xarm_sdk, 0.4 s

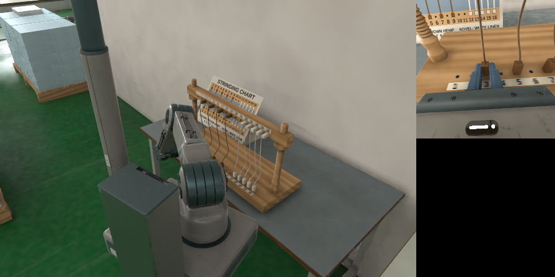R 597 425 71, 91 -25 -33, -26 -96 1, 13. Base. Camera -421 -360 977, 68 48 -55, 58 -82 0
arm.set_servo_cartesian([596.8, 424.8, 71.2, 178.5, -70.7, -13.8])
arm.set_gripper_position(101)
base.move(0.0, 0.0, 0.0)

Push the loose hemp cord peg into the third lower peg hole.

arm.set_servo_cartesian([596.4, 423.7, 66.0, 178.0, -70.0, -13.3])
arm.set_gripper_position(0)
